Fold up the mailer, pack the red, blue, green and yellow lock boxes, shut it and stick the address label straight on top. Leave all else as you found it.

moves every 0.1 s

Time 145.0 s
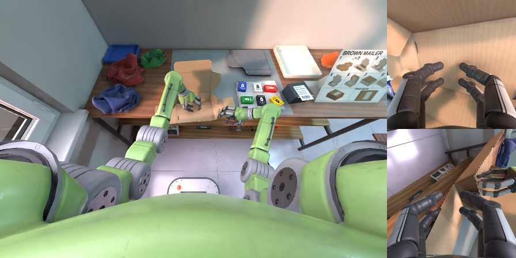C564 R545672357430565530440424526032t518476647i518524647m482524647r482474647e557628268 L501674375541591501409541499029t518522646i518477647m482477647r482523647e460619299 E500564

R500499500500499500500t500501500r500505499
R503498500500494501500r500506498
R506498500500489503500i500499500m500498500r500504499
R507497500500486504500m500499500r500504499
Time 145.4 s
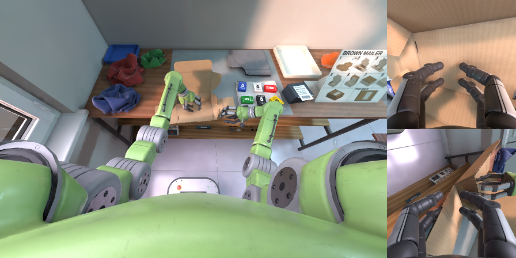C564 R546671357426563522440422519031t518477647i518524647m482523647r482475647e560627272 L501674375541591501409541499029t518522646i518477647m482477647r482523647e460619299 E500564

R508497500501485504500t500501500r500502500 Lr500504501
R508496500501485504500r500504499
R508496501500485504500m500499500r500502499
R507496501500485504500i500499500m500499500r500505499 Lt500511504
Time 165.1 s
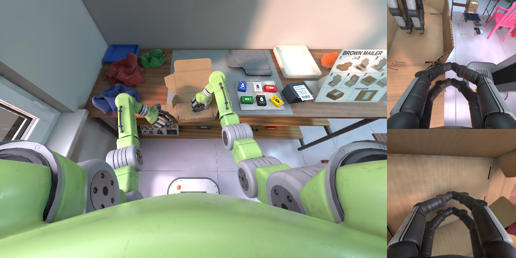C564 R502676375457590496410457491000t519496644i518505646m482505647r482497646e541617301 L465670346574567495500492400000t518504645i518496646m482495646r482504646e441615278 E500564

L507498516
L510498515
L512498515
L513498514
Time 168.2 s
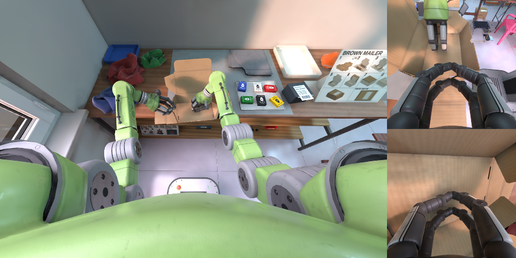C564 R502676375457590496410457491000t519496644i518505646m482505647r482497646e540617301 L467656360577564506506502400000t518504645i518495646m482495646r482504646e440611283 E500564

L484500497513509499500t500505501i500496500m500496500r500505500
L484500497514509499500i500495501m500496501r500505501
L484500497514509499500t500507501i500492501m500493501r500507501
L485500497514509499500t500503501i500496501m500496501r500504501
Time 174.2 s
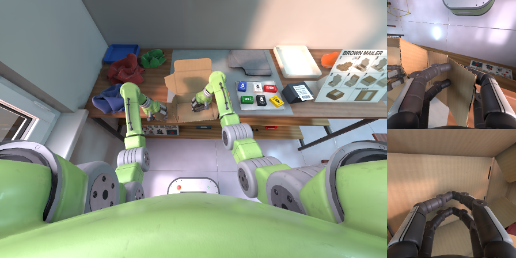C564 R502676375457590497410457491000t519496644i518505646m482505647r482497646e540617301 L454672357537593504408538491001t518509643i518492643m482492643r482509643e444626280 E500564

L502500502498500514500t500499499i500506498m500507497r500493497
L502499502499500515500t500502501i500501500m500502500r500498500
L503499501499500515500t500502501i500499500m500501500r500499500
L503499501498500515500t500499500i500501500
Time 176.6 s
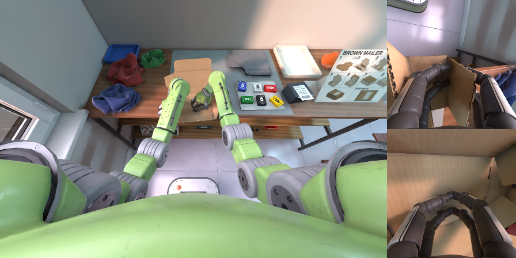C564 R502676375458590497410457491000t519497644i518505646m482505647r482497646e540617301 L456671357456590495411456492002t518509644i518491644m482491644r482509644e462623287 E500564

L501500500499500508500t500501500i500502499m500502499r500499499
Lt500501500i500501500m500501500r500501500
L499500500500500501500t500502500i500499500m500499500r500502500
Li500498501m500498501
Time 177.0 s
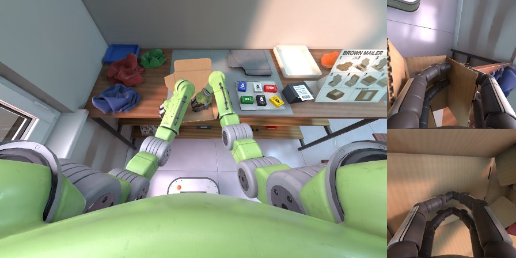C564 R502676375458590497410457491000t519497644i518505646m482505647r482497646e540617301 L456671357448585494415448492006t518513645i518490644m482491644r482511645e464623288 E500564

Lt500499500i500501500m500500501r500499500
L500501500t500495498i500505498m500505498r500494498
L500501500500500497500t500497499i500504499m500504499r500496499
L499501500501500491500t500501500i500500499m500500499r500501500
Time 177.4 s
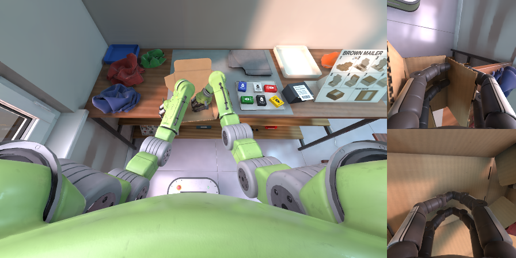C564 R502676375458590497410457491000t519497644i518505646m482505647r482497646e540617301 L456671357449586494414449492005t518512645i518490644m482491644r482510645e463623288 E500564

L498500500501499485500i500499500m500499500
L498500501502499483500m500498500
L498500501502500482500
L499500501502500482500t500501500i500498500m500498500r500501500
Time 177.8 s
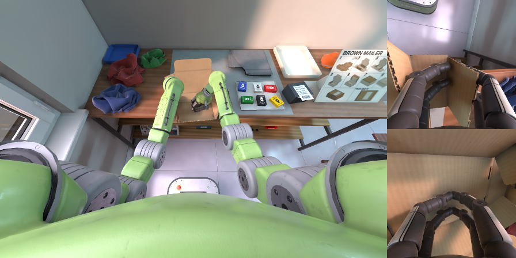C564 R502676375458591497410457491000t519497644i518505646m482505647r482497646e541617301 L456671357470595497405470491009t518515646i518490644m482489644r482513645e458623285 E500564

L499500501501500482500t500502500i500497500m500498500r500501500
L499499501501500483500r500501499
L498500501501500483500t500502499m500498500r500501499
L498500501502500482500
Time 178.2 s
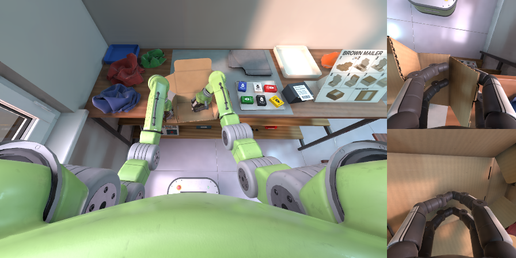C564 R502676375458590497410457491000t519497644i518505646m482505647r482497646e541617301 L456671358496600499401495490014t518517646i518487644m482487644r482516645e453624283 E500564

L499500501502500482500i500498500m500498500r500500499
L499499501502500483500t500501500
L500499502501500483500t500501500i500498500m500498500r500500499
L500499503501500482500r500499499
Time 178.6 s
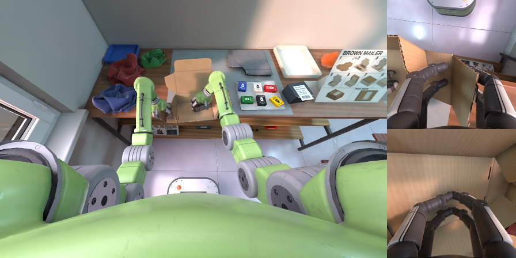C564 R502676375458591497410458491000t519497644i518505646m482505647r482497646e541617301 L456671358521598501403521491018t518519645i518485644m482486644r482519645e448624282 E500564

L500499503502500482500t500503501i500495501m500495501r500501500
L500499502502500482500t500503501i500494502m500494502r500502501
L500499501502500483500t500504501i500493502m500493502r500503501
L500499502502500483500t500503501r500502501
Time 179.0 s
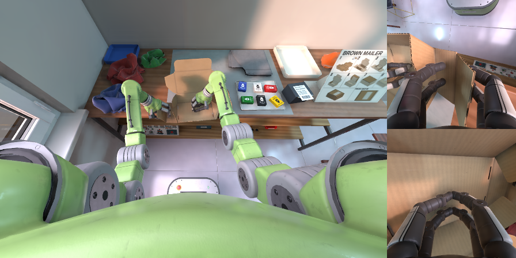C564 R502676375458591497410458491000t519497644i518505646m482505647r482497646e541617301 L457670359545589504411545492027t518524646i518480646m482480646r482523646e444624282 E500564

L501500502502500482500t500503501i500496501m500496501r500502501
L501499502502500482500
L502498503502500482500t500506500i500493500m500493500r500505500
L504495505502500482500t500510499i500491500m500491500r500509499
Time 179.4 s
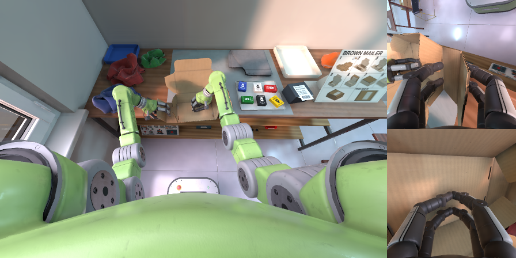C564 R502676375458591497410458491000t519497644i518505646m482505647r482497646e541617301 L458669360567574506426567493037t518529648i518476647m482476647r482528647e439624283 E500564

L506493506502500481500t501505499i500495500m500495500r500504499
L507492507502500481500t501507499i500492500m500492500r500506499
L508492507501500484500t500504499i500494500m500494500r500504499
L508490506501500490500t500510499i500489500m500489500r500509499
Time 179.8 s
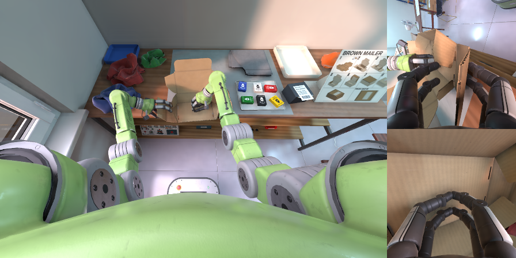C564 R502676375458591497410458491000t519497644i518505646m482505647r482497646e541617301 L460665363583555508446584495056t519539646i518467647m482467647r482539646e436623286 E500564

L509490505501500495500t500506499i500493500m500493500r500505499
L509490504501500497500t500509499i500490500m500490500r500508499
L509490504500500497500
L509490504500500496500t499510500i500489500m500489500r500509500
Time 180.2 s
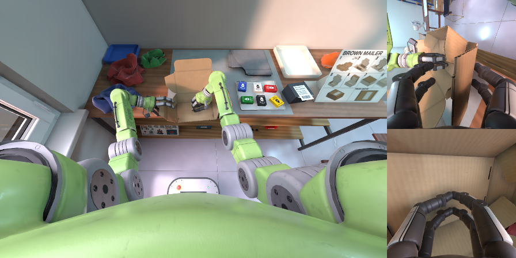C564 R502676375458591497410458491000t519497644i518505646m482505647r482497646e541617301 L464661364587549508451587496077t519550645i518457647m482457647r482550645e436623287 E500564

L509491505500500496500t499505501i500494500m500494500r500504501
L508492504500500497500t499508500i500490500m500490500r500508501
L507492503501500497500t500502501i500495500m500495500r500501501
L508492503501500497500t500505500i500492500m500492500r500504501
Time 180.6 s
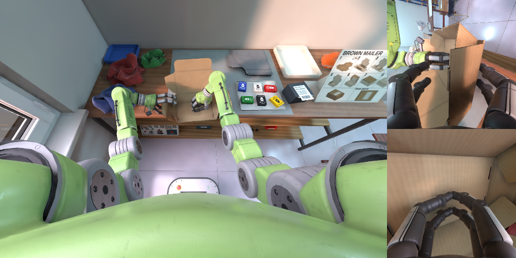C564 R502676375458591497410458491000t519497644i518505646m482505647r482497646e541617301 L467657366589545508455589496097t518560645i518448647m482447647r482560646e436622288 E500564

L508492503500500496500t500500501i500496500m500496500r500499501
L508492504500500496500t500501500i500495500m500496500r500500501
L509493503501500494500t500498501r500497501
L512494502502500489500r500496501
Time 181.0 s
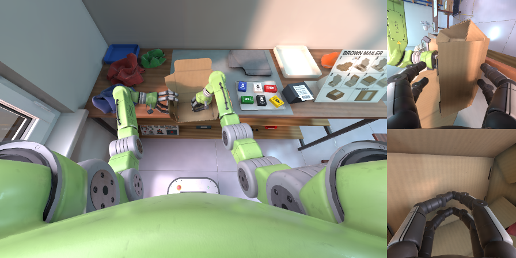C564 R502676375458591497410458491000t519497644i518505646m482505647r482497646e541617301 L470654367591540509460592496105t518563646i518442647m482443647r482563646e437622289 E500564

L511495502501500488500t500496501r500495501
L506498501501500492500t500492501i500505500m500504500r500493501
Lt500489501i500510501m500510501r500489502
L501500500t500489501i500511501m500511501r500488502
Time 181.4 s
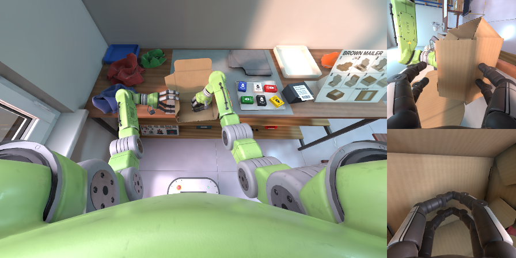C564 R502676375458591497410458491000t519497644i518505646m482505647r482497646e541617301 L472653367595529509471596498096t518558647i518446647m482446647r482559647e437622289 E500564

Lt500490501i500510501m500510501r500488502
Lt500493500i500508500m500508500r500488500
Lt500494500i500507500m500507500r500486500
Lt500499500i500501500m500501500r500492500
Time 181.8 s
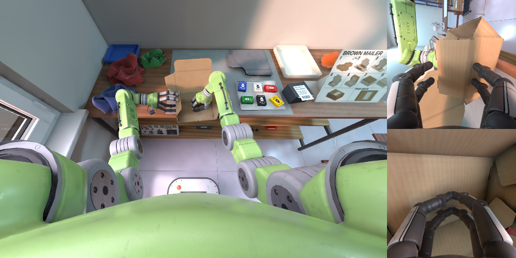C564 R502676375458591497410458491000t519497644i518505646m482505647r482497646e541617301 L472652367595529509471596498076t518548647i518456648m482457648r482550648e437622289 E500564

Lt500503500i500496500m500495500r500498500
Lt500505500i500492500m500492500r500502500
L501501500t500504500r500503500
L501504500t500503499i500494499m500494499r500503499
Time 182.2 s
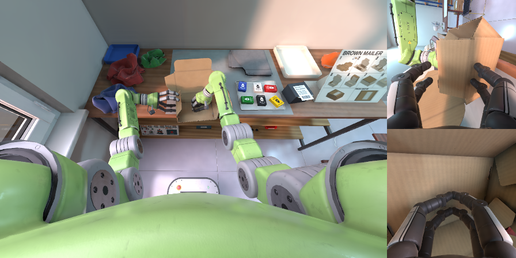C564 R502676375458591497410458491000t519497644i518505646m482505647r482497646e541617301 L472652368595529509471596498084t518552647i518451648m482452648r482549647e437622289 E500564

L500506500t500499500i500499499m500499499r500501500
L500506500r500500499
L500505500499500501500t500493500i500503499m500503499r500496500
L500506500i500504500m500504500
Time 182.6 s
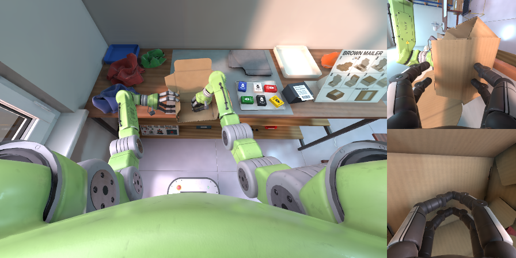C564 R502676375458591497410458491000t519497644i518505646m482505647r482497646e541617301 L472654367595530509470595498084t518550647i518450647m482451647r482550647e437623290 E500564

L500506500i500504500m500504500r500495500
L500506500i500505500m500505500r500495500
L500505500t500494500i500505500r500495500
L499505501t500492500i500505500m500499500r500495500
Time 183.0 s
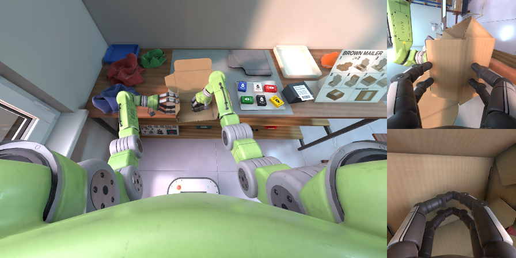C564 R502676375458591497410458491000t519497644i518505646m482505647r482497646e541617301 L472657367595530509470595497075t518546647i518455647m482455647r482545646e436623290 E500564

L500504501500500503500i500505500m500498500r500495500
L502503500500500506500i500505500m500498500r500495500
L504501500499500509500i500505500r500496500
L505501501499500510500t500486497i500521496m500522497r500480496
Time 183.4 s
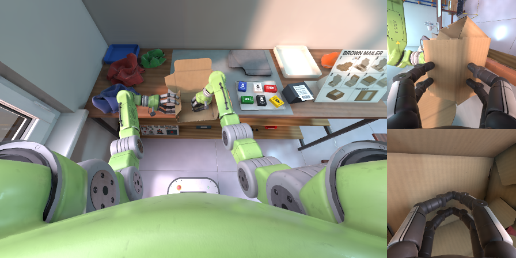C564 R502676375458591497410458491000t519497644i518505646m482505647r482497646e541617301 L472658367592537509463593497062t518538647i518460647m482454647r482539646e437623290 E500564

L505501501499500510500t500471492i500540488m500543489r500461488
L504501501499500510500t500465488i500547480m500552481r500452480
L505501500499500510500t500478492i500531486m500534486r500466486
L505500501499500510500t500503501i500499501m500501500r500500501
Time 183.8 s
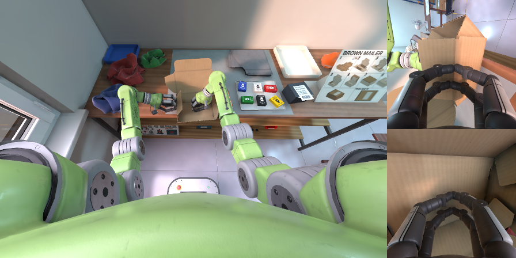C564 R502676375458591497410458491000t519497644i518505646m482505647r482497646e541617301 L473659368587549508451587495000t518510639i518498635m482493637r482504636e439622288 E500564

L505501501499500510500t500522507i500472511m500477509r500525510
L505502501499500511500t500527508i500465512m500470509r500532510
L504502500499500508500t500526506m500471507r500529507
L502500500500500504500t500510501i500480503m500478503
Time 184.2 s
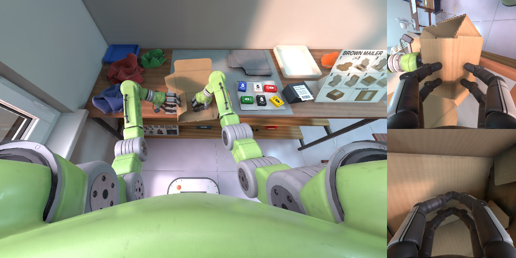C564 R502676375458591497410458491000t519497644i518505646m482505647r482497646e541617301 L474659368578562508438579494048t518534647i518470646m482469646r482531646e442622288 E500564

L501501500t500502500i500487501m500492501r500506501
Li500491500m500499500r500502500e500507502
Li500494500m500503500
Li500498500e499505502
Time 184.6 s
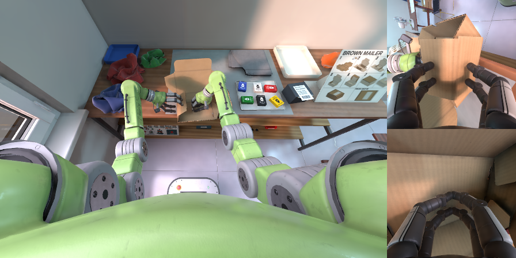C564 R502676375458591497410458491000t519497644i518505647m482505647r482497646e541617301 L474660368578563508438578494063t518537647i518458647m482461647r482537647e442623288 E500564

Li500504500m500503500
Li500505500m500503500
Li500505500m500504500
L501501500
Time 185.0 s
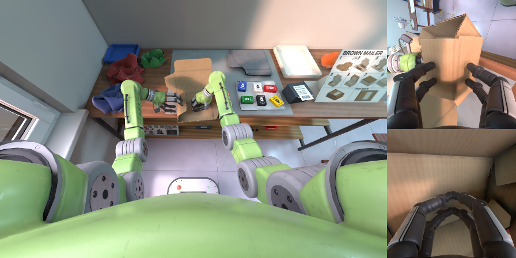C564 R502676375458591497410458491000t519497644i518505646m482505647r482497646e541617301 L474659368578563508438578495060t518537647i518461647m482462647r482537646e442623288 E500564

L501503500499500501500i500502500
L501503500499500502500
L501503500499500503500
L501504500m500503499
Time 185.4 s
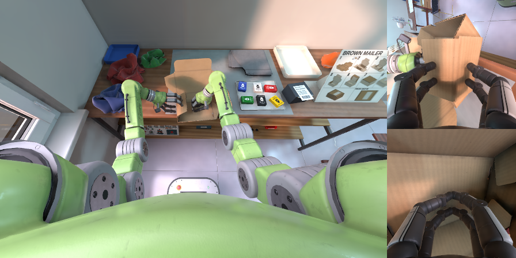C564 R502676375458591497410458491000t519497644i518505646m482505647r482497646e541617301 L475660368576564507436577494058t518537647i518462647m482462647r482537646e442623288 E500564

L501504500500500502500m500504499
L501504500500500502500i500502500
L501504500500500503500
L501505500
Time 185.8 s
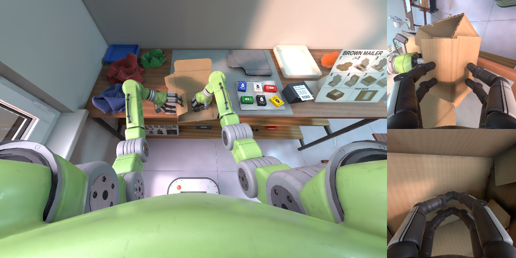C564 R502676375458591497410458491000t519497644i518505647m482505647r482497646e541617301 L475661368575566508434575494059t518537647i518461647m482463646r482537646e442623288 E500564

L501505500499500503500i500504500m500504500
L501504500
hold
Li500505499m500505500
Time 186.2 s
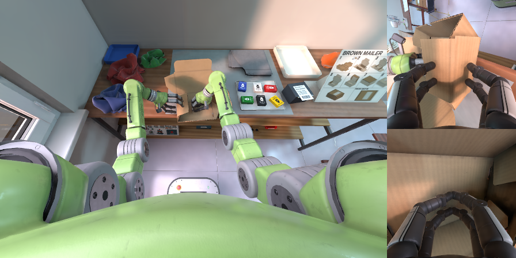C564 R502676375458591497410457491000t519497644i518505647m482505647r482497646e540617301 L475662368574567507433574493058t518537647i518462646m482462646r482537646e443623288 E500564

hold
Li500505499
Li500503500m500504500r500499500
L500503500500500502500i500503500
L500504500500500503500t500498500r500497500
L501504499499500504500t500492499i500511499m500511499r500489499
Lt500486497i500521496m500520496r500481496
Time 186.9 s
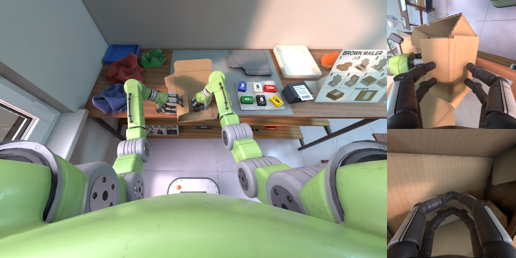C564 R502676375458591497410457491000t519497644i518505647m482505647r482497646e540617301 L475662368572569507431572493056t518534646i518462646m482462647r482534646e443623288 E500564

L501504500499501503500t500481495i500530492m500530492r500473492
L500505500500501503500t500505501i500500501m500500501r500506501
L500507499499500504500i500494502m500494502r500514503
L501507499499500504500i500488504m500487504r500520505
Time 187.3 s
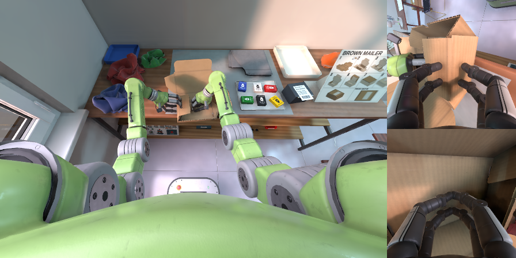C564 R502676375458591497410458491000t519497644i518505647m482505647r482497646e541617302 L475663368570571507429570493042t518529646i518471646m482471646r482526645e444623288 E500564

L502505499499500503500i500491502m500491502r500509502
Lt500501500m500495501r500502500
L502503500500500502500
L502502500m500500499
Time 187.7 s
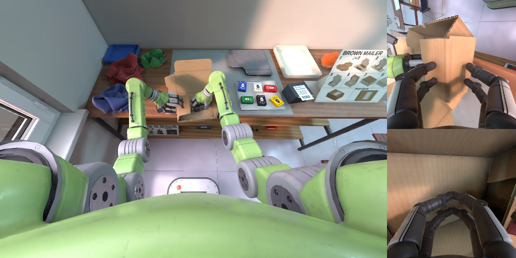C564 R502676375458591497410458491000t519497644i518505647m482505647r482497646e541617301 L475663368568573507428569493056t518534646i518462647m482462647r482535647e444623288 E500564

Li500501500m500501500
Li500502500m500502500
Li500503500m500503500
L501502500500500500500i500504500m500504500
L500502500500500498500i500505500m500504500
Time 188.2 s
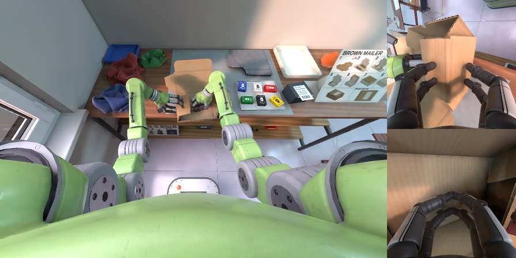C564 R502676375458591497410458491000t519497644i518505647m482505647r482497646e541617301 L475663368569572507428569493055t518534646i518463647m482463647r482534647e444623288 E500564

L499503500500500497500m500505499
L498503500500500496500i500505499
L498503500500500496500i500506499m500506499
L498503500500500496500i500506499
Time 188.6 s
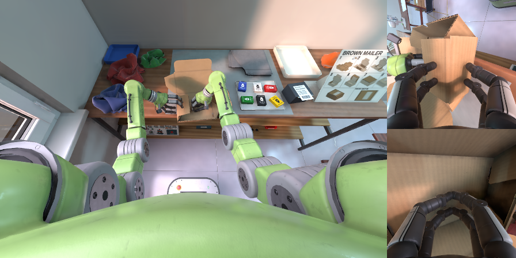C564 R502676375458590497410457491000t519497644i518505647m482505647r482497646e540617301 L475664368573568507432573493055t518534646i518463647m482464647r482534647e443624288 E500564

L498503500500500496500t500497499i500505499r500496499
L498504500501500496500t500494499i500510499m500510499r500490499
L498504499501500496500m500509499r500491499
L498504499500500496500t500502501i500502500m500502500r500502501
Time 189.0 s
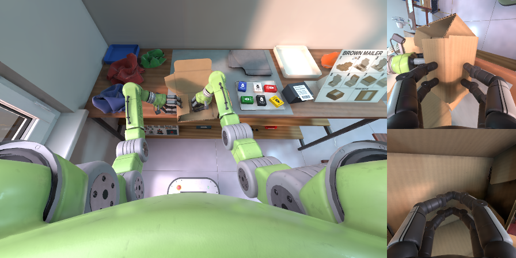C564 R502676375458590497410457491000t519497644i518505647m482505647r482497646e540617301 L474664368578562508438578495047t518529646i518466647m482466646r482527646e442624288 E500564

L498504499499500497500i500501500m500501500r500506501
Li500501500
hold
Li500503500m500503500
Li500504500m500504500
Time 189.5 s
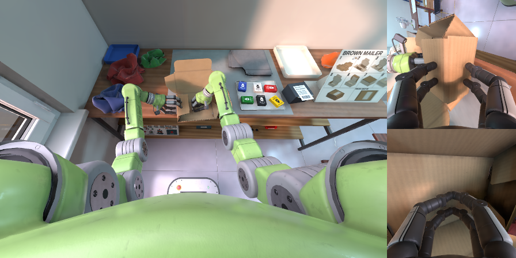C564 R502676375458591497410458491000t519497644i518505647m482505647r482497646e541617301 L474664368579561508440579494053t518533647i518464647m482464647r482533647e441624288 E500564

R499510496499500498500 Lr500501500
R499510496499500496500 L501501500
R498510496499500494500 L501501500500500500500t500501500r500501500
R498510496500500494500 L500500500i500504499r500501500
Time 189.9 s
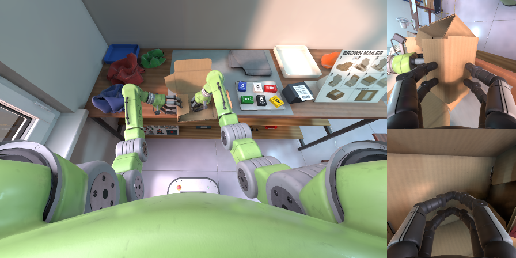C564 R501676375463593497408463491000t519497644i518505647m482505647r482497646e539617301 L474664368579560508440580494053t518534647i518465647m482465647r482534647e441624288 E500564

R498510496500500494500 L500500500500500499500r500501500
R498510496499500494500 Lt500501500i500503499r500501500
R498511496499500493500 L500500500t500501500m500502499r500501500
R498511496500500493500 Li500501500r500501500
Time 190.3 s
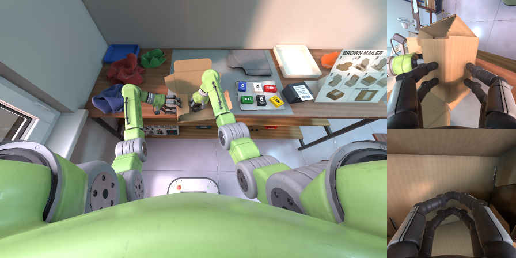C564 R501676375471596498405471490000t518496644i518505646m482505647r482497646e537616301 L474664368580559508441580494053t518535647i518466646m482466647r482534647e441624288 E500564

R498511496500500493500 L501500500t500502500i500500499m500501499r500502500
R498511496499500494500 L502500500500500502500i500499500m500500499
R499511496499500494500t500529479 L502500500500500503500t500502500i500498500m500499500r500503500
R499512496500500493500 L502500500500501503500m500498501r500502500
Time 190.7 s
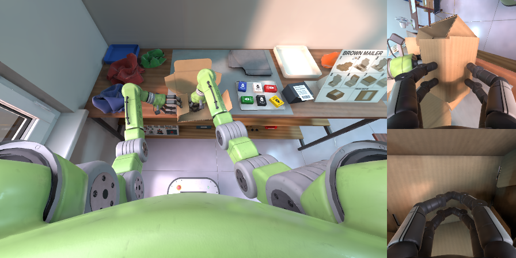C564 R501676375479598499403479490000t518496644i518505646m482505646r482496646e535615302 L474663368579561508439579494056t518536647i518465646m482465646r482536647e441624288 E500564

R498512496500500493500 L503500501500501503500t500502500i500497501m500497501r500502500
R498512496500500493500i500455461 L503500501500500503500i500497501m500497501
R499512496499500495500 L503500501499500503500t500502500i500496501m500496501r500502500
L503501500499500503500i500496500m500496500
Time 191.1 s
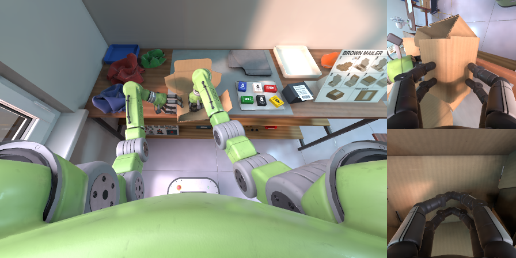C564 R500676375487599500401487490000t519496644i518504646m482505646r482496646e532614302 L475663368576564507436577494061t518538647i518461647m482461647r482538647e442624288 E500564

R500512496499500499500t500530479 L502501500500500503500i500497500
Lt500501500
hold
hold
R500512496499500498500 Lm500501500
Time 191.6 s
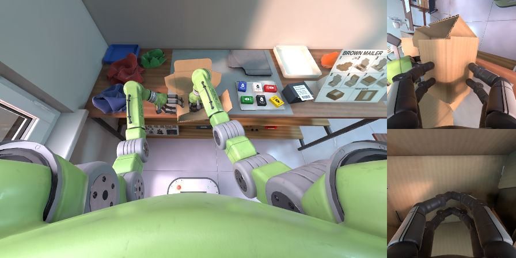C564 R500676375487599500401487491000t519496645i518504646m482505646r482496646e532614302 L475663368575566507435575494064t518539647i518459647m482459647r482539647e442624288 E500564

R499512496499500496500 Li500501500
R499512496499500495500
R499512496499499495500
R499512496499499496500 Li500502500m500502500
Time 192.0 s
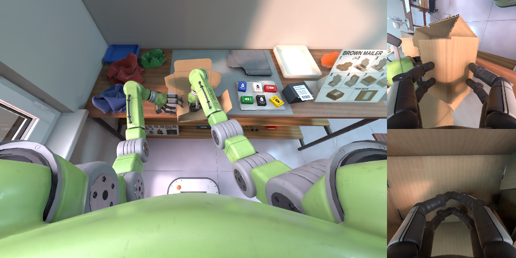C564 R500676375492600500401492490000t519495645i518504646m482505646r482496646e530614303 L475663368575566507435575494064t518539647i518459646m482459646r482539647e442624288 E500564

R499512496499500495500
R499512496500500495500
R499512496500500495500
R499512496499500496500 Li500501501m500501501
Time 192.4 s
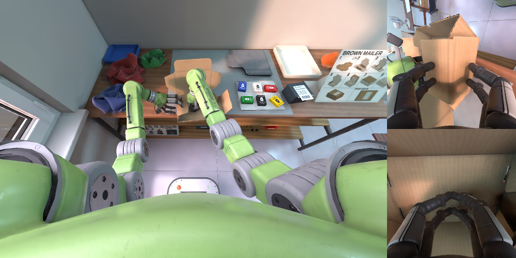C564 R500676375497600501400497490000t519495645i518504646m482505646r482496646e529613303 L475663368575565507435576494063t518539647i518460646m482460646r482539647e442624288 E500564

hold
hold
R500512496 L502503501499500502500i500502501m500502501
R500512496499500499500 L503504501499500503500t500499500i500502500m500502500r500499500
L503504501499500504500
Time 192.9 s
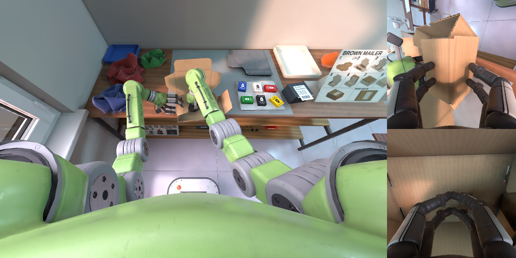C564 R500676375498600501400498491000t519495645i518504646m482505646r482496646e529613303 L475663368575566507434575494063t518539647i518460647m482460647r482539647e443623289 E500564

R500512496499499500500 L503505500499500504500
L503506500499500505500t500495499i500507499m500508499r500493499
R501512496498500500500r500545461 Lt500490499i500515498m500515498r500486498
R501512496498500500500 L503507501499499505500t500484497i500525495m500525495r500477495
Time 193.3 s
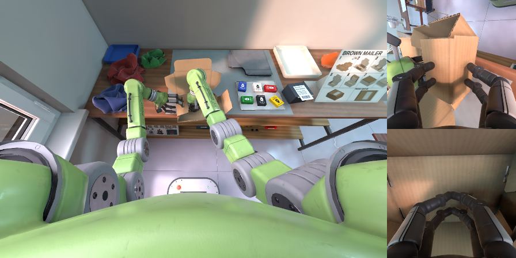C564 R500676375496600501401496491000t519495645i518504646m482505646r482496646e529613303 L475663369573568507432573494058t518534646i518460646m482461646r482533646e443623289 E500564

R501512496499500500500 L502507501499499505500t500503501i500503501m500503501r500504501
R500512496499499500500 L501508500498500505500i500502501r500509502
R500512496499499500500 L502510500498500505500t500509502i500503501m500501501
R500512496499499500500 L503509500498500505500t500503500i500503501m500502501
